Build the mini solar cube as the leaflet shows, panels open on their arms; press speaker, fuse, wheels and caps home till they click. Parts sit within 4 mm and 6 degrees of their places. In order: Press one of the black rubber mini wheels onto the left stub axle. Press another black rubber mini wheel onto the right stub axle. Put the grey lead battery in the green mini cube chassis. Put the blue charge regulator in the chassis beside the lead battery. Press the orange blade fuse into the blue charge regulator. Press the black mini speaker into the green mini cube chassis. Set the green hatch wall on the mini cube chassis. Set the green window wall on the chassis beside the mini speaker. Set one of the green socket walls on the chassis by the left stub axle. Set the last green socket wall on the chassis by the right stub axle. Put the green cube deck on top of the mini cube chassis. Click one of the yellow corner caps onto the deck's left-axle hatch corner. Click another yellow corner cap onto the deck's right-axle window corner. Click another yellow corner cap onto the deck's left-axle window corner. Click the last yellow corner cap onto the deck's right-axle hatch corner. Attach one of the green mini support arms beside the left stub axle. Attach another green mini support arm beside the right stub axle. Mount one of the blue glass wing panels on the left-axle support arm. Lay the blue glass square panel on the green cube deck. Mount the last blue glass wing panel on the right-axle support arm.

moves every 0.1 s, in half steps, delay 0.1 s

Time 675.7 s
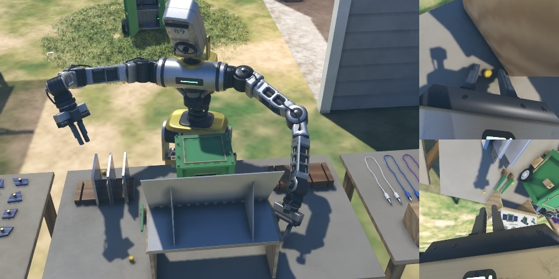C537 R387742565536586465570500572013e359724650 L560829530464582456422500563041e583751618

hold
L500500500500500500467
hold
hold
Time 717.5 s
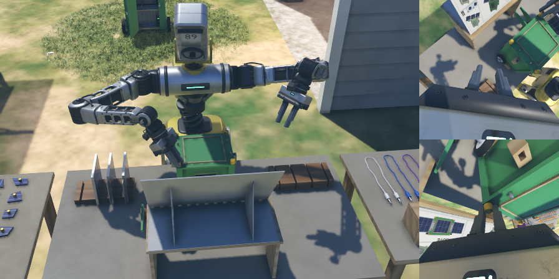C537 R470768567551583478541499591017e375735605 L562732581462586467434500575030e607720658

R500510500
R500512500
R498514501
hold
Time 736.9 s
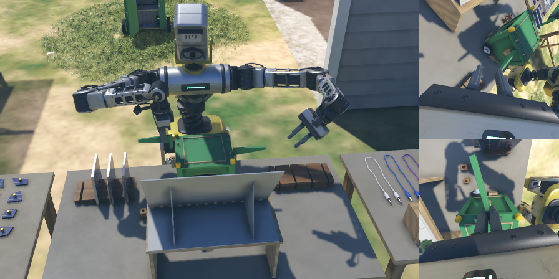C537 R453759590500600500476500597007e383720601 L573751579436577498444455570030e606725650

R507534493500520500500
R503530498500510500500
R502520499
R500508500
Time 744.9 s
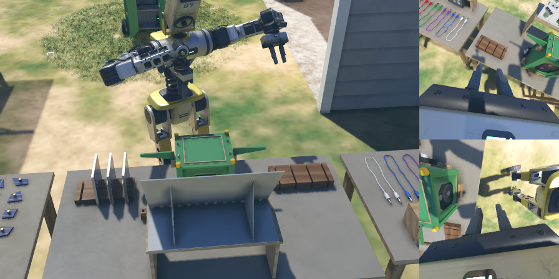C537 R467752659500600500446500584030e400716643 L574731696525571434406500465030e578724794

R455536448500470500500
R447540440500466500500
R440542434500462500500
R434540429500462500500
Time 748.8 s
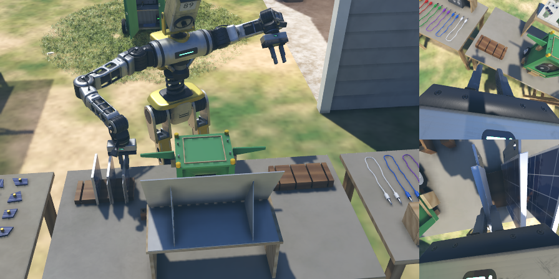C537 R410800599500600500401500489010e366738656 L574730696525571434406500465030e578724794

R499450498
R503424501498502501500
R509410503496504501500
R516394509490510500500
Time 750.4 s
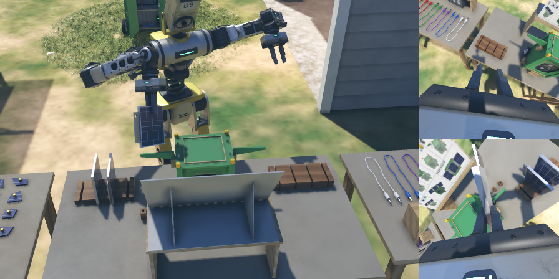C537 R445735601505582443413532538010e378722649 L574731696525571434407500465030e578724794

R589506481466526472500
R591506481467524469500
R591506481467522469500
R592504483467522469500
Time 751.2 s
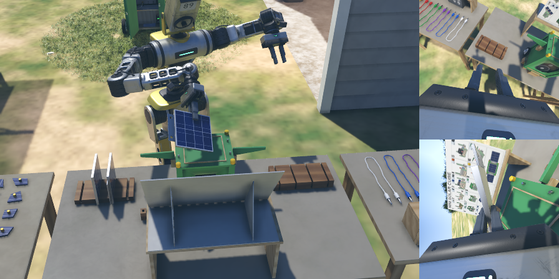C537 R485738593509541409454583532010e407726640 L574730696525571434407500465030e578724794

R600516502470510467500
R602524511471508469500e594528511
R601530521475504471500
R602540532479502476500
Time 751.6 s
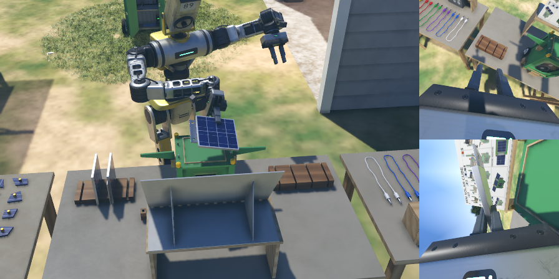C537 R507742594510518402478596515010e427733641 L574731696525571434407500464030e578724794

R600548541481502479500
R596554546486502483500
R588556547489500488500
R571558541492500491500e574536556
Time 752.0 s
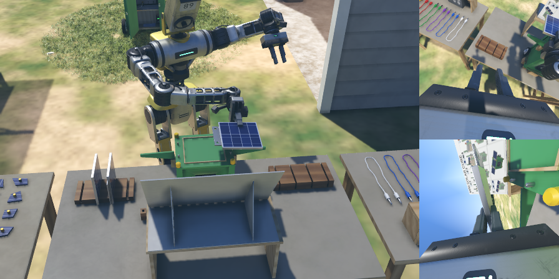C537 R529753603510505401493600504010e449742649 L574730696525571434407500464030e578724794

R550556531494500495500e557530548
R527546518
R510534508499500498500
R503520501
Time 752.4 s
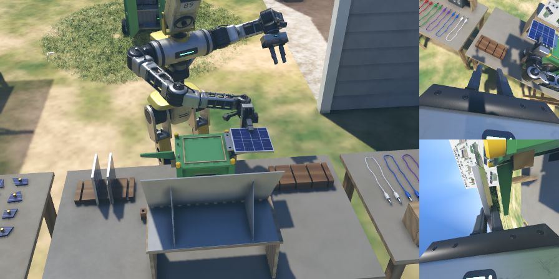C537 R538763609510500401497600500010e462749659 L574731696525571434407500465030e578724794

R500510500
R500504500
hold
hold
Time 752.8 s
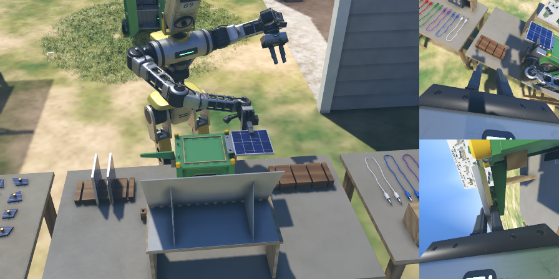C537 R539766609510500401498600500010e462751660 L574730696525571434406500465030e578724794

hold
R499500498498500501500
R499502498
R499506498
R500508500498500501500
R501512502
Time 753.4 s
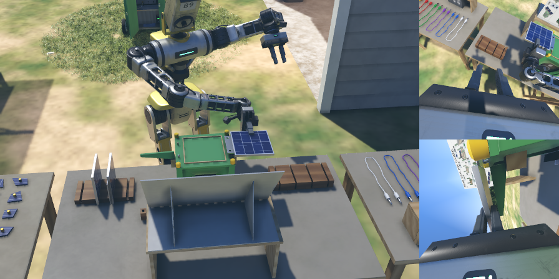C537 R538767609510500401497600500010e462751660 L574730696525571434406500465030e578724794

R501516502
R500516500
R500512500
R498508501
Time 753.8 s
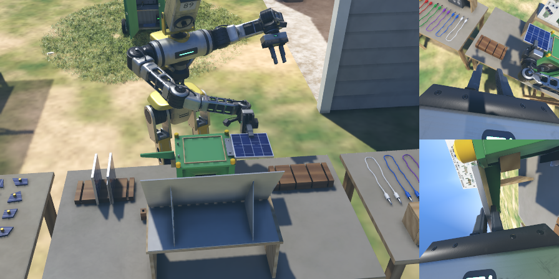C537 R539770609510500401497600499010e463753661 L574730696525571434406500465030e578724794

hold
hold
hold
R500504500502500499514
R500504500502500499512
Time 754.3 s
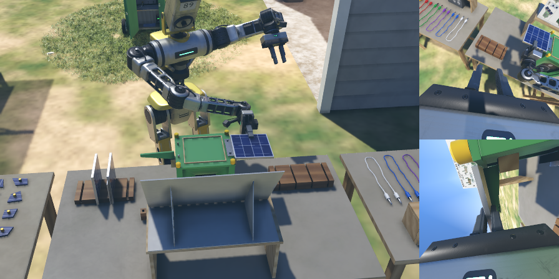C537 R539771609511499401496600498010e463754661 L574730696525571434406500465030e578724794

hold
hold
R499500513
R498500536
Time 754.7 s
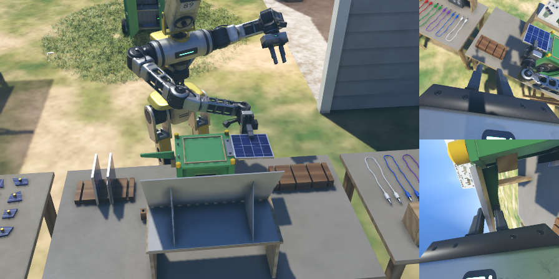C537 R538771609511499401497600499022e463754661 L574731696525571434406500465030e578724794

R494498555
R492494566502500499500
R490484556504500495500e499490496
R485472535509502492500
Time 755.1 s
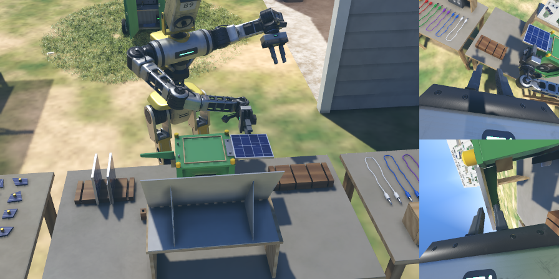C537 R537771620511500401497600500022e462755661 L574730696525571434406500465030e578724794

R474460508514502488500
R460452488519502485500
R439450474524504481508
R415460468525504480500
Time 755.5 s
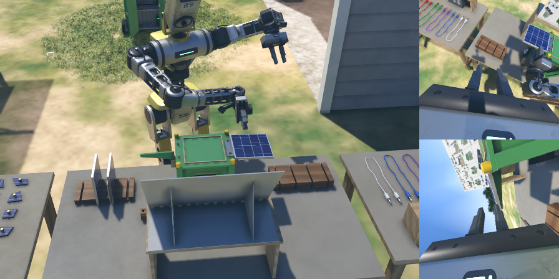C537 R533764624511507401504600508022e457750656 L574731696525571434406500465030e578723794

R398470463524504479500
R390480459524506479500e395498453
R387488458524508481500e392498462
R385494462524508481500e387504473
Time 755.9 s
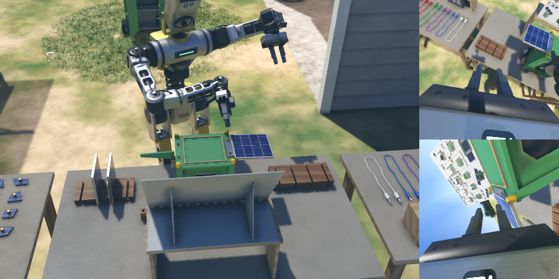C537 R511756616511526404521594528030e438749645 L574731696525571434406500465030e578724794

R381500465522508483500e385508484
R381504465522510483500e382508494
R380504463523510484500
R380500463523510484500
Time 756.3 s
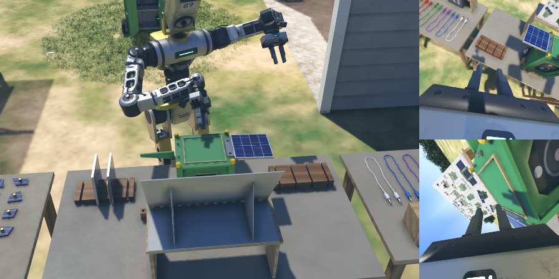C537 R486755608510541409535584541030e412750641 L574730696525571434406500465030e578723794

R380498463521510485500
R383498464521512485500
R386496464521512485500
R387494466521512485500
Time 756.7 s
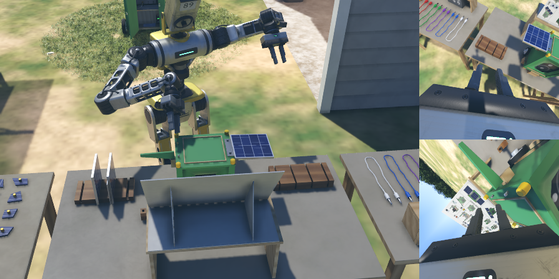C537 R460755600509554417548571551030e387749645 L574730696525571434406500465030e578723794

R389492465523514487500
R389494462523514487500
R389496465523514487500
R383498471521516488500
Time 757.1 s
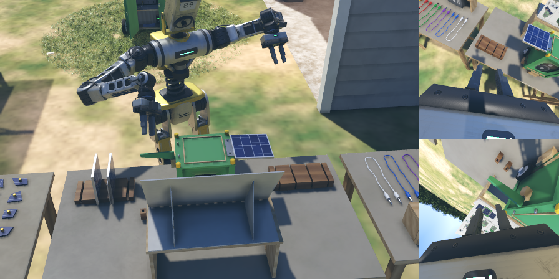C537 R436754592508567426560556557030e368744655 L574730696525571434406500465030e578723794

R382500472523516487500
R382504472525518488500
R385512474527520486500
R393524481530524487500
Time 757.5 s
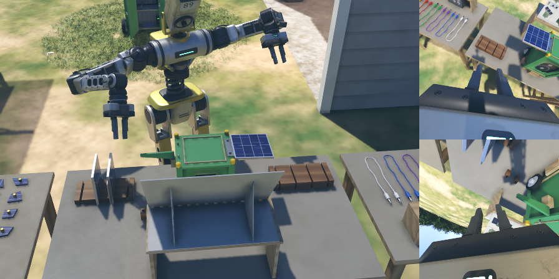C537 R410754585507578438572540557030e357738664 L574730696525571434406500465030e578723794

R406536494533530487500
R423548504535534488500
R441558516539534490500
R456568525540536492500
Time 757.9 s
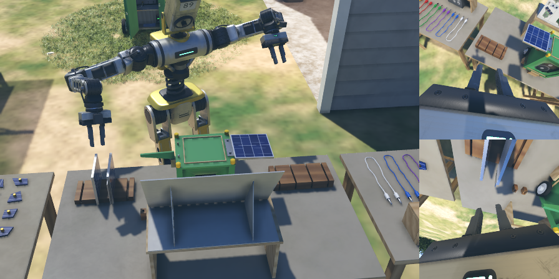C537 R390761583504590457586518548030e355737666 L574730696525571434406500465030e578723794

R470570530537536494500
R480570531534534496500
R486562529530532499500e508506490
R490552524526526502500
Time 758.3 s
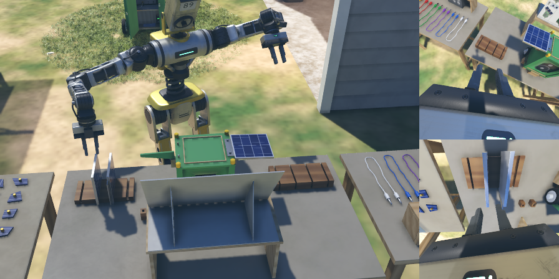C537 R382776589502599484596503526030e357740664 L574730696525571434406500465030e578723794

R492536517518518502500
R496526512513512501500
R496516508
R498510504503502501500
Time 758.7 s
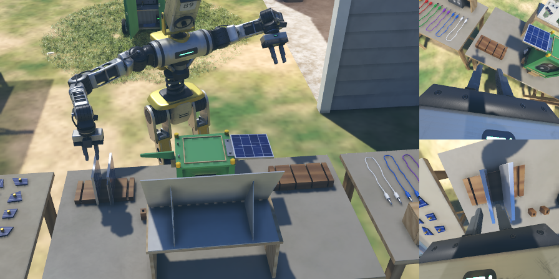C537 R380785593500600499599501512030e359741662 L574730696525571434406500465030e578724794

hold
R502502499
hold
hold
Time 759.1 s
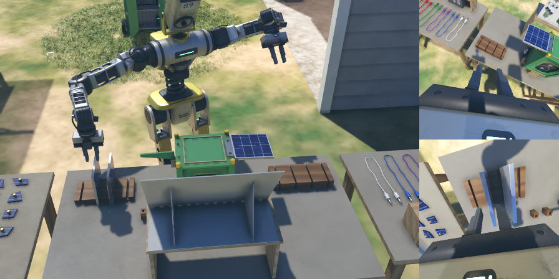C537 R380786594499600500599501511030e359741662 L574730696525571434406500465030e578724794

hold
R503518501500502500500
R503536501
R501546502
R498542501
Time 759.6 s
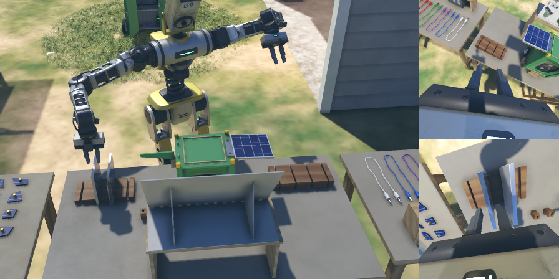C537 R381790594499600500600501510030e359742662 L574730696525571434406500465030e578724794

R497534499
R499522498
R502512499
hold
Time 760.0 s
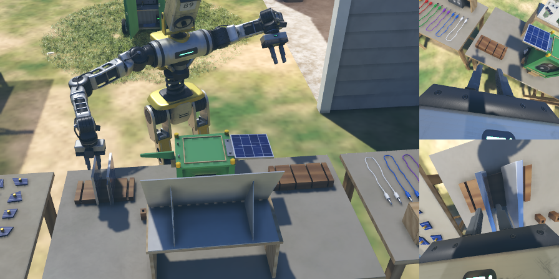C537 R380797594499600500600501510030e359743663 L574730696525571434406500465030e578724794

hold
R500498500500500500470
hold
hold
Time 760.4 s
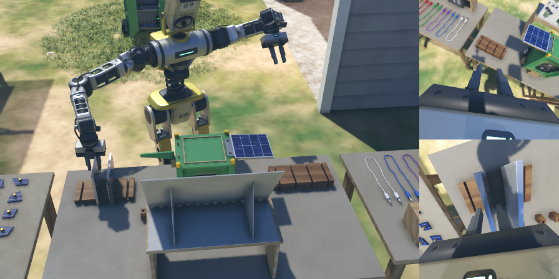C537 R381798594499600500600501510016e359743663 L574730696525571434406500465030e578724794

R500500500
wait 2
R500474500
R499448498
R499426498496502498500
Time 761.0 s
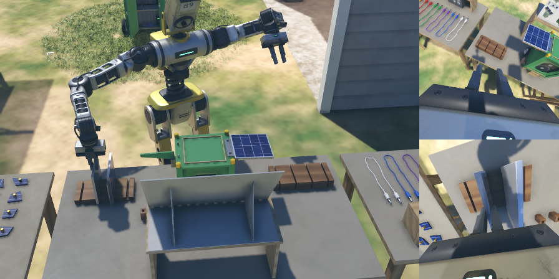C537 R380796594499600500600501510010e359743663 L574730696525571434406500465030e578724794

R499416498492506498500
R498402497484516499500
R498396494478524496500
R497394492471530493500
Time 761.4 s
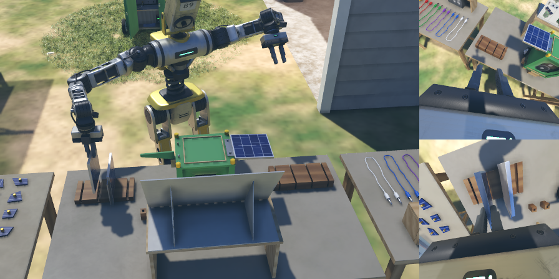C537 R380778593500600494600500504010e358739664 L574730696525571434406500465030e578724794

R496394491467532491500
R499392491468532488500
R503394491468532485500
R510400493466532482500
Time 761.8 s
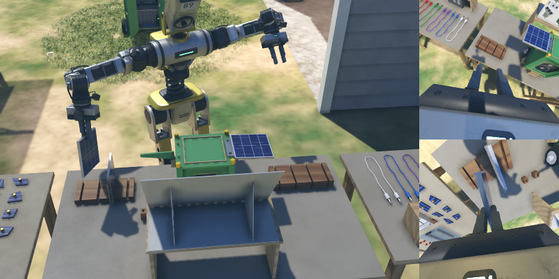C537 R380755591503596471598492481010e355735667 L574730696525571434406500465030e578724794

R522408497465534480500
R543424502463534477500
R565444504463532474500
R585468507466528475500
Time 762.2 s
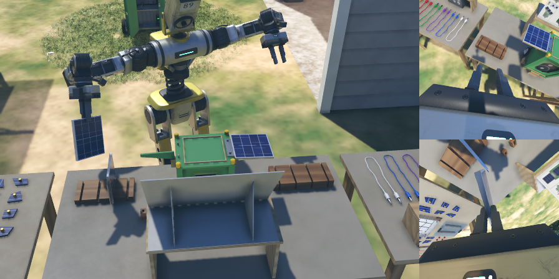C537 R385735591505584446588470462010e353733670 L574730696525571434406500465030e578724794

R599488510468524474500
R608510513470522474500
R611522514472520473500
R612528515475516474500
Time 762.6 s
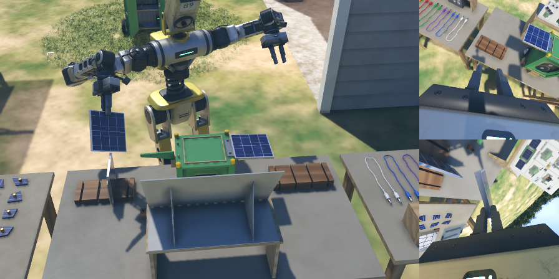C537 R405732593506566426572445457010e352733670 L574730696525571434407500465030e578724794

R611528517476514473500e539526454
R611532521476514473500e549532447
R612532523474512472500e563544443
R611530524474512472500e578552440
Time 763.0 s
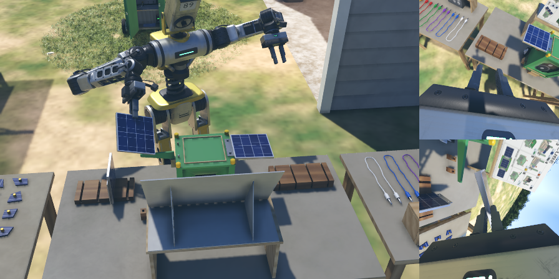C537 R429738597508550414554425462010e360739661 L574730696525571434406500465030e578723794

R607530526476510473500
R605532530476508473500
R603538534475506471500
R603540541475506471500
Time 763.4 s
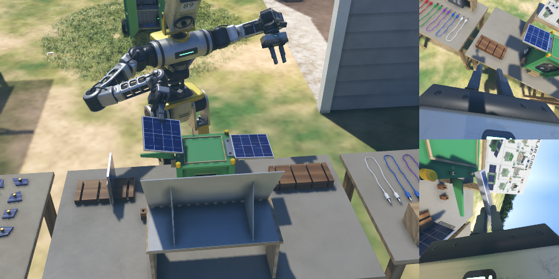C537 R453745603510531406534410474010e380752649 L574730696525571434407500465030e578724794

R601540545476506473500e612592501
R598540547478504474500e609606525
R591542545479502476500e598604544
R575542539481500479500e573588554
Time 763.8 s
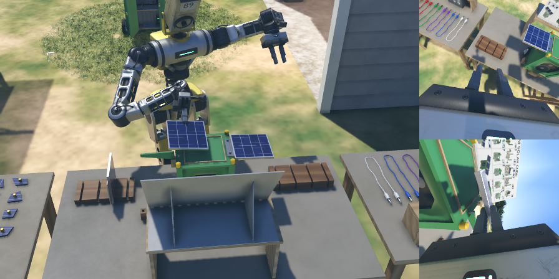C537 R475755612510513401513402489010e403771649 L574730696525571434407500465030e578723794

R556542529486500483500e550572555
R533538516490500490500e525554548
R513532505e509538538
R504520502e501524526
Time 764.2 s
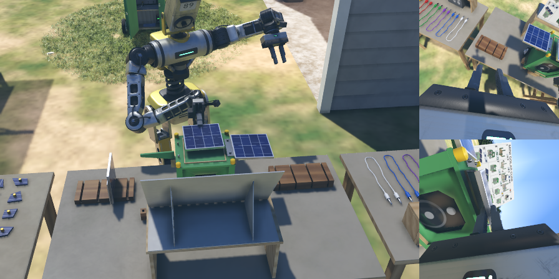C537 R488764619510501401501400499010e415787660 L574731696525571434406500465030e578724794

R501510502e501516519
Re503512515
R500500500
hold
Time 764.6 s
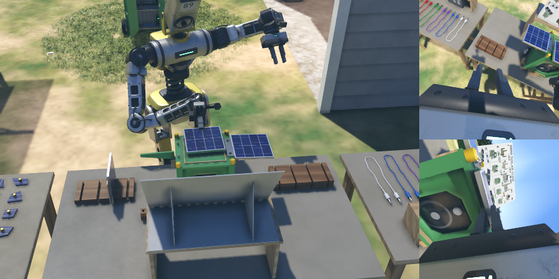C537 R488767619510501401501400499010e416792665 L574730696525571434406500465030e578724794

hold
R500502500502500499500e503510512
R500506500e505514518
R498508501502500499500e505514518
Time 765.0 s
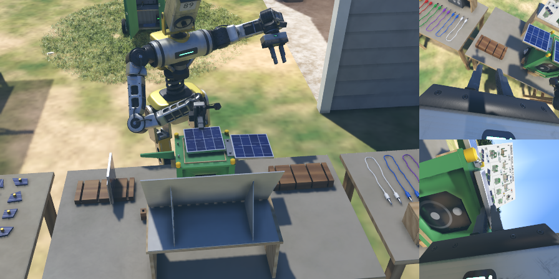C537 R488767619510501401500400499010e416793666 L574731696525571434406500465030e578724794

R498504501503500501500e506510515
hold
R500504500503500501515
R500504500503500501512
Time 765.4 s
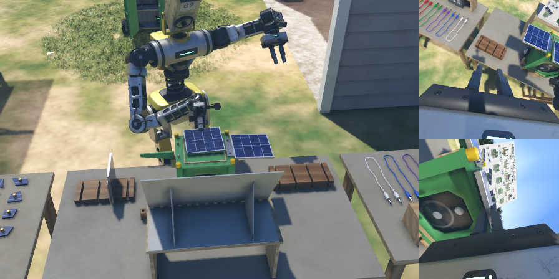C537 R488768619510503401500400497010e416795669 L574730696525571434406500465030e578723794

hold
hold
R499500503
R500500517
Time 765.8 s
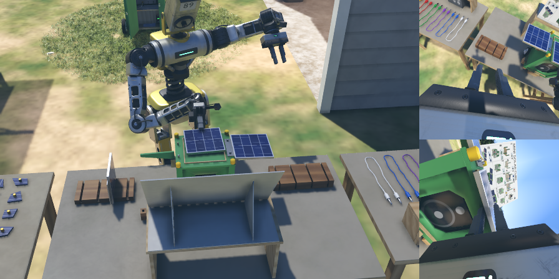C537 R488768619510504401500400496022e416795670 L574730696525571434406500465030e578724794

R499498530
R498488528
R499480516e512506511
R500478500e515506511
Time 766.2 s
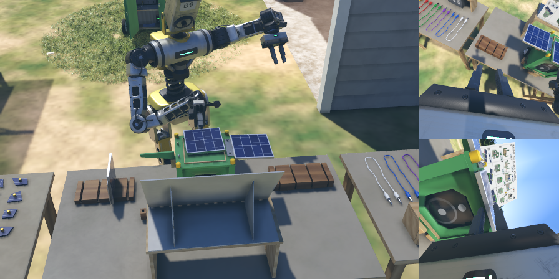C537 R488767624511504401500400496022e417796671 L574730696525571434406500465030e578724794

R504480488e514504507
R505490475
R505498465
R505500461
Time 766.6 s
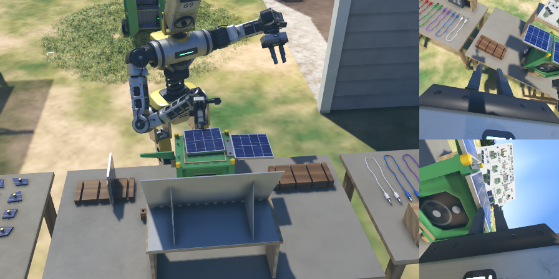C537 R489764622510504401500400496022e420797672 L574731696525571434406500465030e578724794

R503500462
R501500470
R501500477
R501500484
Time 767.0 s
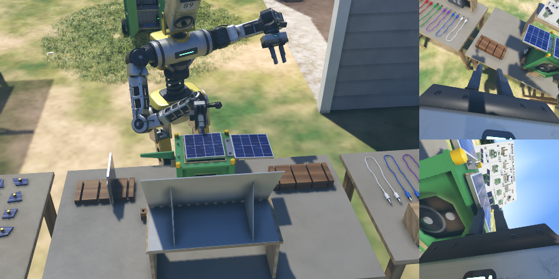C537 R489764614510504401500400496022e420795670 L574730696525571434406500465030e578724794

R501500487
hold
R499500496
hold
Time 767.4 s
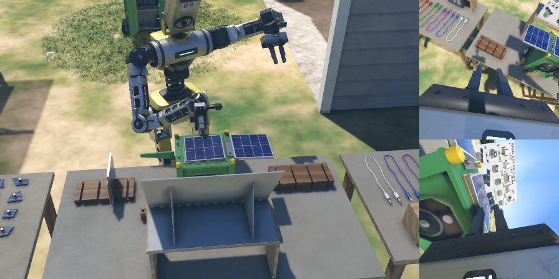C537 R490764611511504401500400496022e420795670 L574730696525571434406500465030e578724794

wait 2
R496500519e498500501 L499500498502502511500
R495498542e498506508 L497498499507506522500
R496492554e505510514 L496498501510508529500
R498482550e513508513 L495498503513510537500
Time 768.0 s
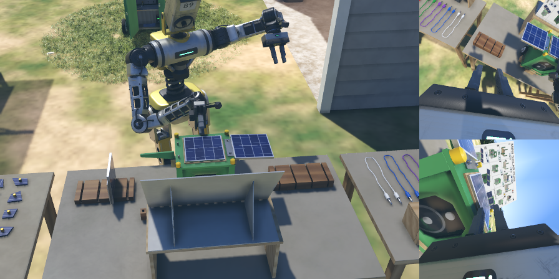C537 R489764615510504401500400496022e419795670 L574730696518574435406494466030e578723794

R499464527e522496500 L494498502516510545500
R501446504e529484485 L491498501520512547500
R501432487e534476475 L489498502522512546500
R501430480500500500509e534472472 L489500505522510546500
